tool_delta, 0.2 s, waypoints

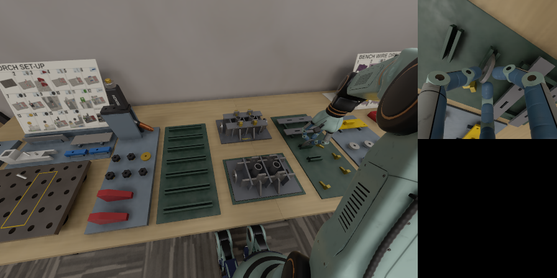R 458 476 398, 1 100 0, -13 0 99, 18, tips 0 -18 145, 14 8 144, -14 8 145. Base. Camera 536, 0 77 64, 100 0 0

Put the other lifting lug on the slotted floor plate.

R500500502500500500496t500499502i502501502m498501502 B500500500
